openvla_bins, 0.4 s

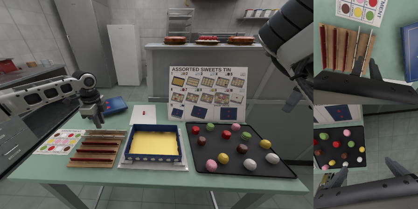R 488 10 367, 0 84 54, 99 -6 9, 110. L -259 88 509, 0 84 54, 3 -54 84, 22. Base. Camera 1275, 0 -84 -54

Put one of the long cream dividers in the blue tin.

128 128 128 128 128 128 255 128 137 134 128 127 127 50 128 128 128
